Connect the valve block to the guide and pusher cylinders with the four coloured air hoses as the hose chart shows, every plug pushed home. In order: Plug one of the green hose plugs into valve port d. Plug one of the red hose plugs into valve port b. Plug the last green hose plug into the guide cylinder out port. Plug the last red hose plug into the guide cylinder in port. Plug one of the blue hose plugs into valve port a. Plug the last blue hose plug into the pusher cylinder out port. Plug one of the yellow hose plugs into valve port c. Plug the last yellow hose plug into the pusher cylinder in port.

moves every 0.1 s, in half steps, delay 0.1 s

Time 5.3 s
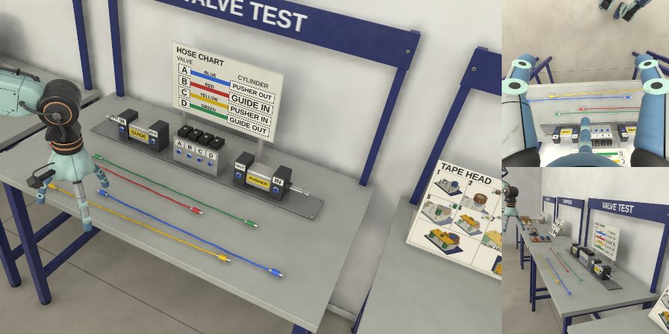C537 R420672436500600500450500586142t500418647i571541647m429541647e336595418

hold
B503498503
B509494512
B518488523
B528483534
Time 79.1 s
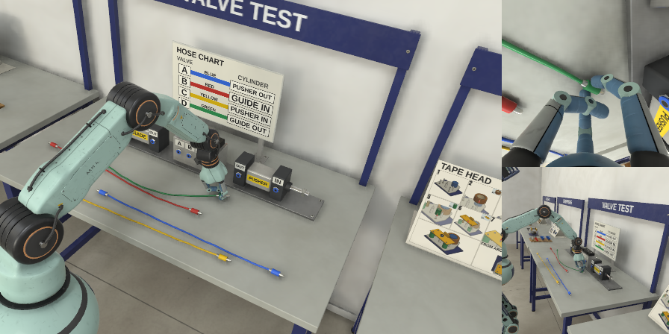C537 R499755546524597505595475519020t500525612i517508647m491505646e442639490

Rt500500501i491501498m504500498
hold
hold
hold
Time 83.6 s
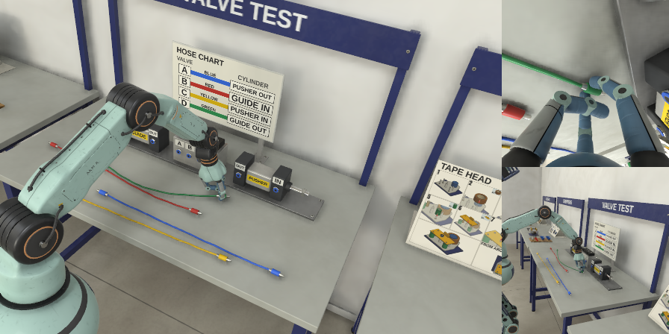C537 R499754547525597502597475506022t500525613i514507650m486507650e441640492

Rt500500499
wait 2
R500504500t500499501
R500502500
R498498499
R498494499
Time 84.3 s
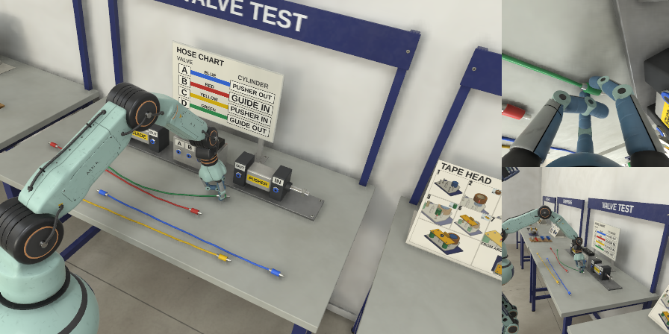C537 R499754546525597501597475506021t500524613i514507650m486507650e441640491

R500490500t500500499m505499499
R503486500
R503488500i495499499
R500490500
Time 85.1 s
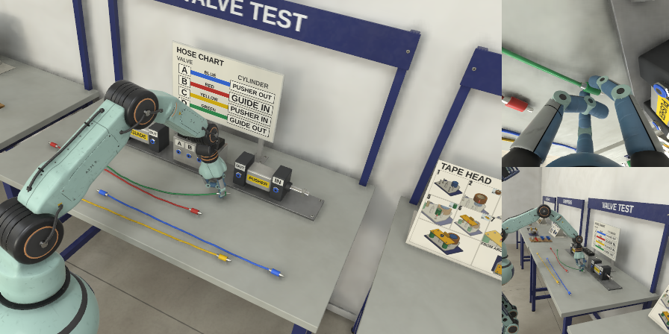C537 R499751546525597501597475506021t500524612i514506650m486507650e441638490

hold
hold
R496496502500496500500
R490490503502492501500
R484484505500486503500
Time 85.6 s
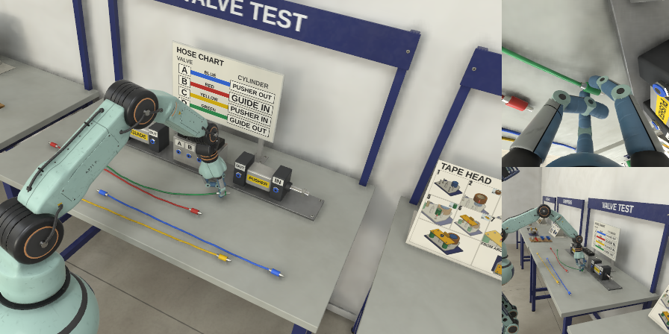C537 R498750547525597502597475508021t500524612i514506650m486507650e440637490

R480482507499482502500
R477478510499480502500
R477478510500478503500
R477480510499476504500
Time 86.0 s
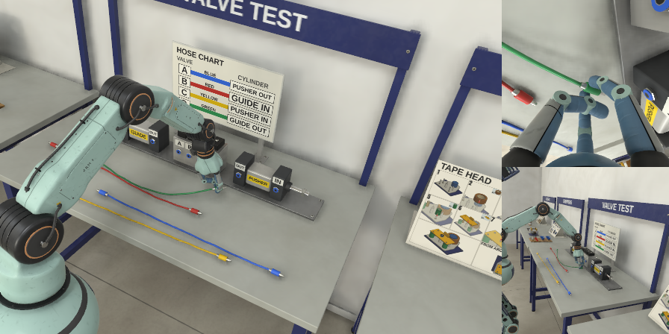C537 R493746549523597505595477521021t500524612i514506650m486507650e437633489

R477482510498476503500
R480486510499476502500
R481490508500476503500
R481494508499476504500
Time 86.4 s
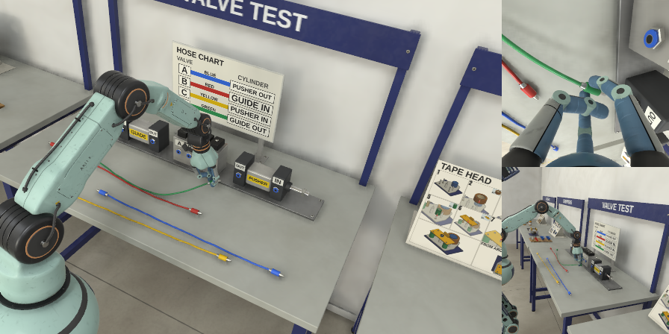C537 R489742551520598508590478539021t500524612i514506650m486507650e435630488

R483494510498476503500
R484494511498476503500
R483494512498476503500
R484496511498476503500
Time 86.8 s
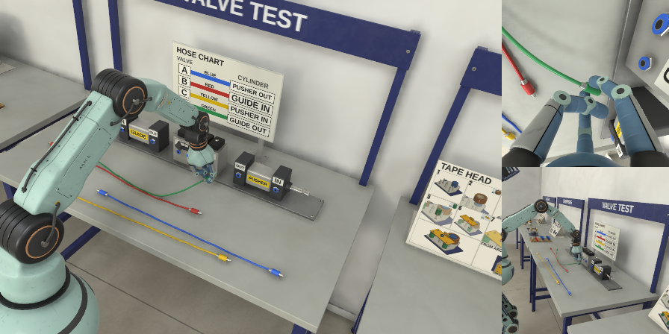C537 R485741553516598510581481555021t500524612i514506650m486507650e434630488

R487496510498476503500
R488496509498476503500
R488496509498476503500
R490498510498476503500
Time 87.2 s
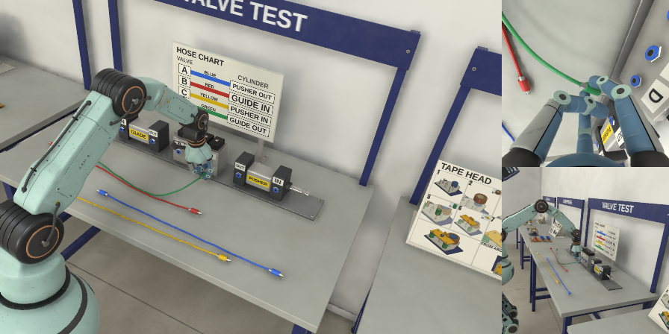C537 R482740555512599511570484569021t500524612i514506650m486507650e434630488

R494500511498476503500
R499500514499476502500
R504500518499476502500
R506500522499480502500
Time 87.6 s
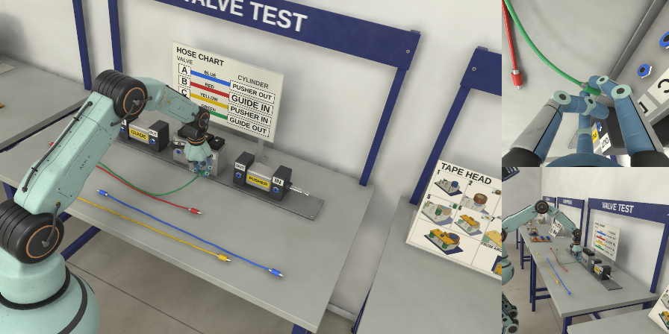C537 R480740558508599511556486581021t500524612i514507650m486507650e435632490

R509500522499484502500
R508500519500488500500
R506500515500492500500
hold
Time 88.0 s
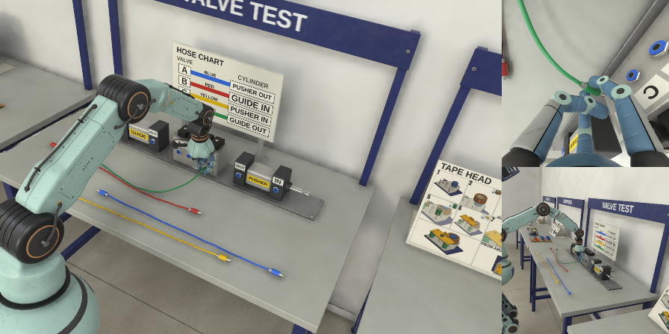C537 R482740562506599511547487587021t500524612i514507650m486506650e436636492

hold
hold
hold
R502500501500498500500
R503500502
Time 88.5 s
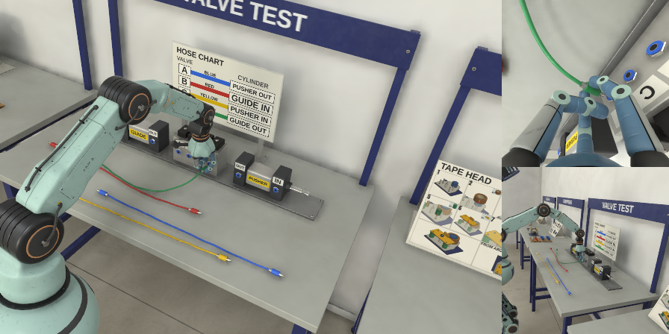C537 R482740563506599511546487588021t500524612i514507650m486506650e436636492

R504502505497498500500
R504502505497496500500
R504502505499496502500
R502500504499498502500
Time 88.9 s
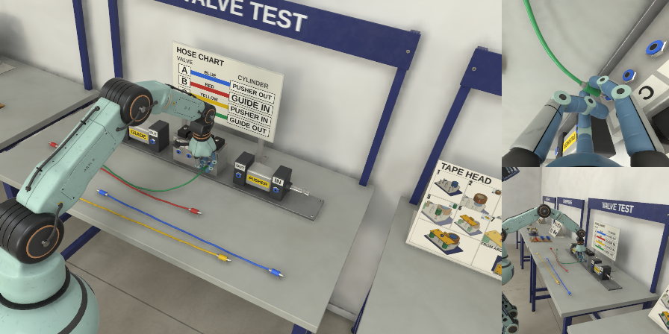C537 R483740564505599510544489589021t500524612i514507650m486506650e437638493

R502500504497498500500
hold
R502502501500498500500
R500500500
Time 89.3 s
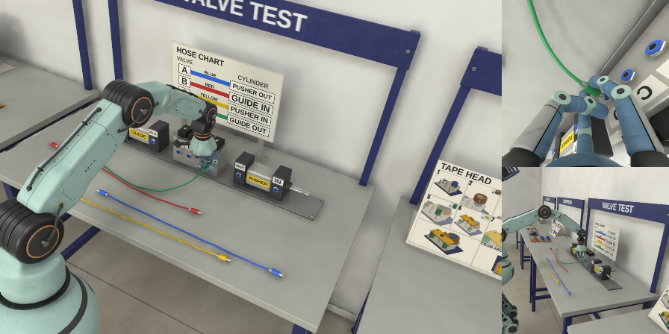C537 R483740565505599509543490590020t500524612i514507650m486506650e437640494

R500500500
hold
hold
hold
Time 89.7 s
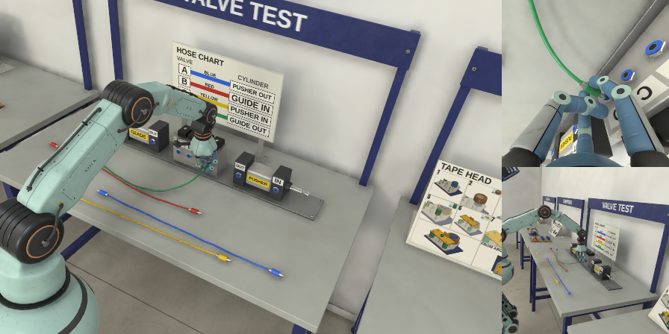C537 R483740565505599509542490590021t500524612i514507650m486506650e437640494

hold
hold
hold
hold
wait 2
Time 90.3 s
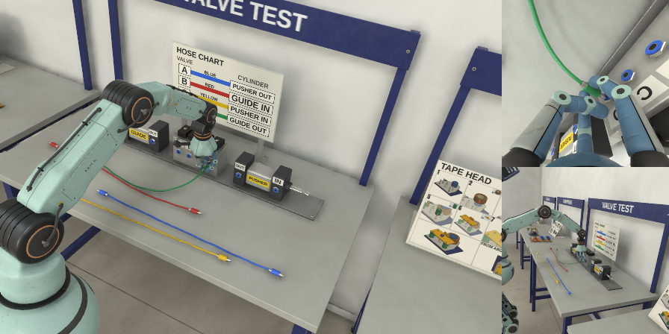C537 R483740565505599509542490590021t500524612i514507650m486506650e437640494

hold
hold
hold
hold
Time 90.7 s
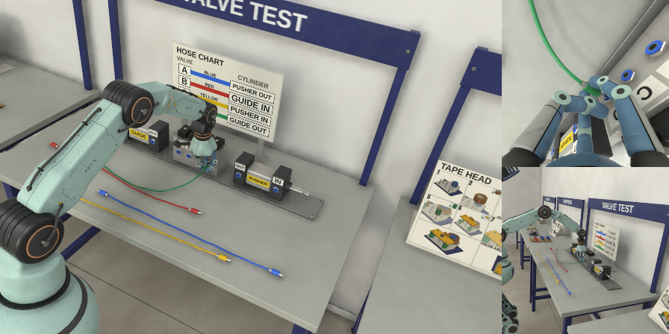C537 R483740565505599509542490590020t500524612i514507650m486506650e437640494

hold
hold
hold
hold
hold
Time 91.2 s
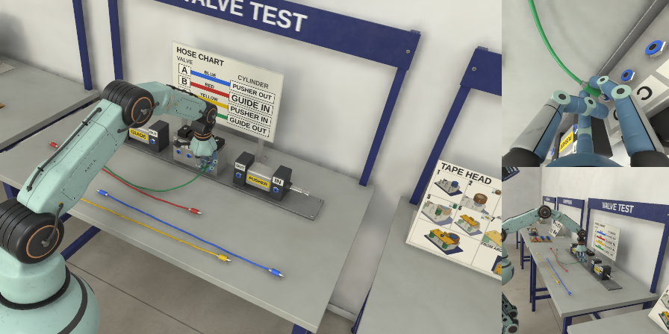C537 R483740565505599509542490590021t500524612i514507650m486506650e437640494

hold
hold
hold
hold
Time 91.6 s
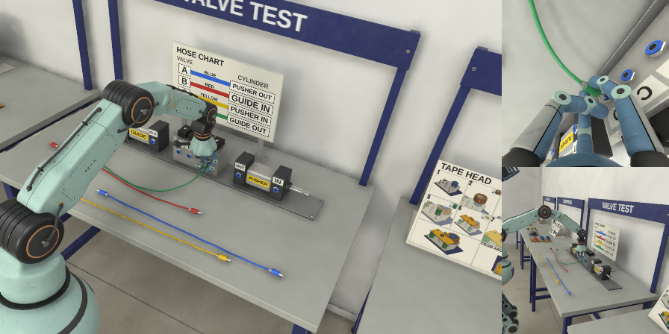C537 R483740565505599509542490590021t500524612i514507650m486506650e437640494

hold
hold
hold
hold
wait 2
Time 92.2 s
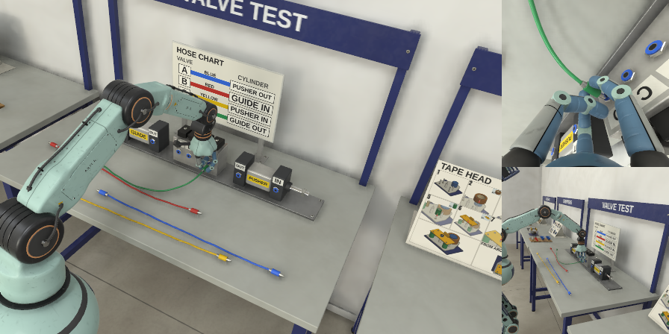C537 R483740565505599509542490590020t500524612i514507650m486506650e437640494

hold
hold
hold
hold
hold
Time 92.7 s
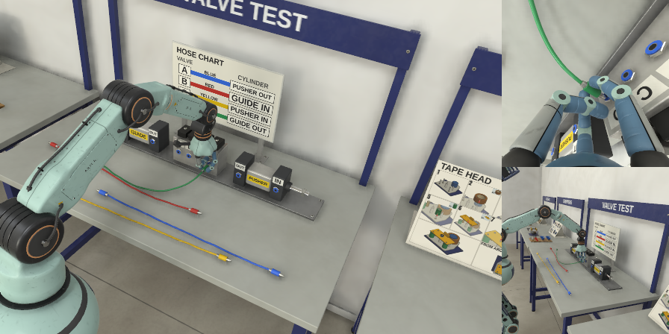C537 R483740565505599509542490590020t500524612i514507650m486506650e437640494

hold
hold
hold
hold
hold
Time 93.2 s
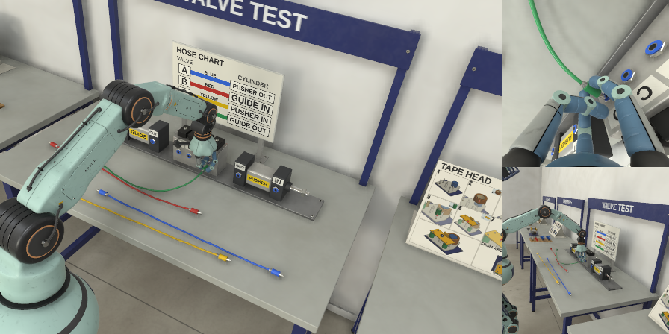C537 R483740565505599509542490590021t500524612i514507650m486506650e437640494

hold
hold
hold
hold
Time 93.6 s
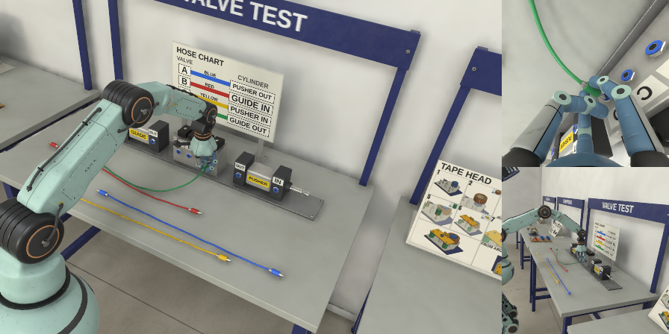C537 R483740565505599509542490590021t500524612i514507650m486506650e437640494

hold
hold
hold
hold
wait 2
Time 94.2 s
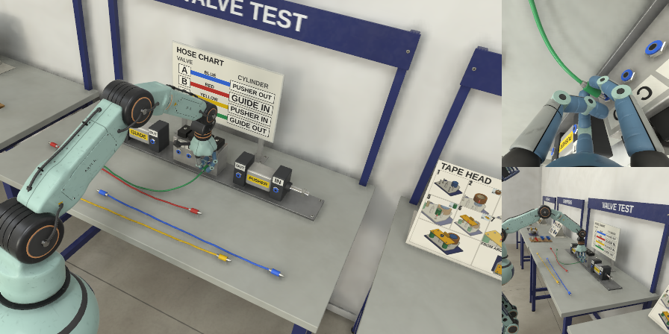C537 R483740565505599509542490590020t500524612i514507650m486506650e437640494

hold
hold
hold
hold
hold
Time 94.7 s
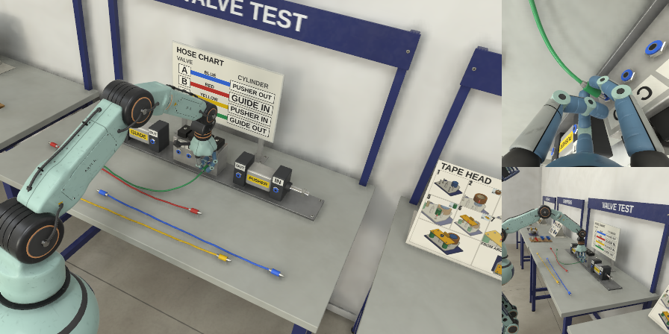C537 R483740565505599509542490590021t500524612i514507650m486506650e437640494

hold
hold
hold
hold
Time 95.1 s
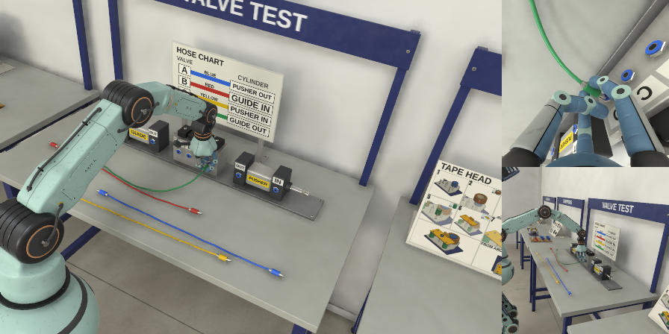C537 R483740565505599509542490590021t500524612i514507650m486506650e437640494

hold
hold
hold
hold
hold
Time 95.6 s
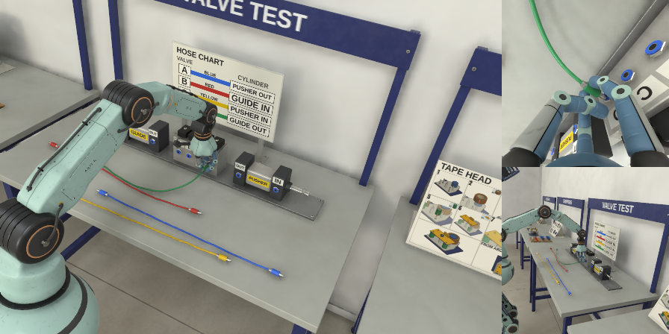C537 R483740565505599509542490590020t500524612i514507650m486506650e437640494

hold
hold
hold
hold
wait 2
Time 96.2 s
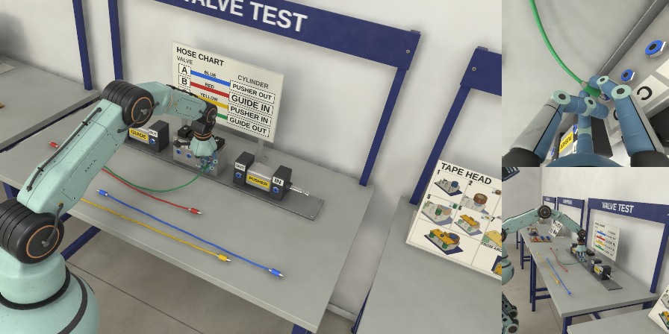C537 R483740565505599509542490590021t500524612i514507650m486506650e437640494

hold
hold
hold
hold
hold
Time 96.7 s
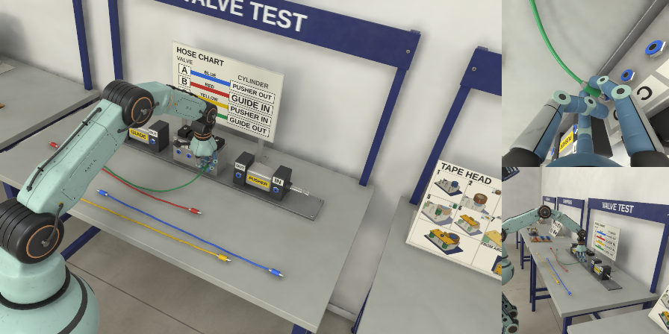C537 R483740565505599509542490590021t500524612i514507650m486506650e437640494

hold
hold
hold
hold
